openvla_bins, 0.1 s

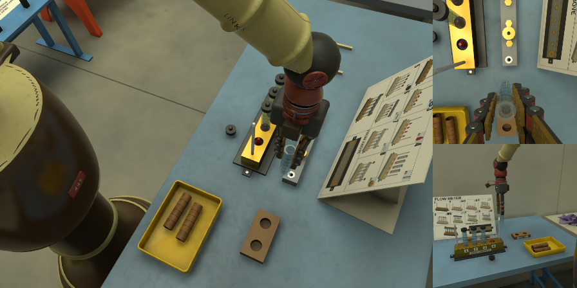R 157 21 733, 6 52 85, 90 34 -28, 23. Camera 1668, -7 -51 -86

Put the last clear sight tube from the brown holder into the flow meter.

133 114 136 128 128 128 34
